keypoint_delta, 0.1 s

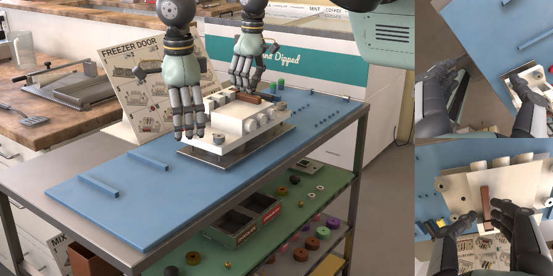R 102 399 1228, -6 100 -4, -71 -7 -70, 25, tips 0 -22 145, 23 21 147, 0 21 147, -23 21 147. L -64 363 890, 0 100 1, -24 -1 97, 98, tips 0 59 145, 23 -58 147, 0 -57 147, -23 -58 147. Base. Camera 566, -2 42 91, 100 4 0

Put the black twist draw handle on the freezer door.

R511491546504500501498499495t500498500i500502499m500502500r500502500 L501500500498500505500500496t500500500i500500500m500500500r500500500 B500500500
